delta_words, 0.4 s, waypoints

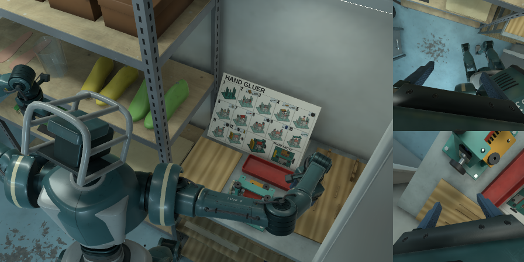R 347 1291 708, -14 99 -3, -40 -3 91, 84. L -512 989 814, 0 100 0, 88 0 -47, 110. Base. Camera 1421, -2 79 62, 100 2 0

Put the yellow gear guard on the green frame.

R right 13 up 6 away 14 tipaway 2 ccw 17 tipright 4 open 4 L right 0 B500500500
